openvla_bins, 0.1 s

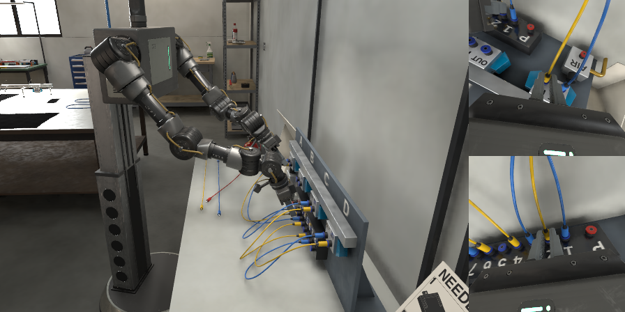R 213 205 1288, 40 85 35, -4 -37 93, 12. L 204 26 1423, 63 77 8, -4 -7 100, 12. Base. Camera 731, 0 -93 -37

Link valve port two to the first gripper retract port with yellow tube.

128 128 128 128 128 128 55 128 128 128 128 128 128 50 128 128 128
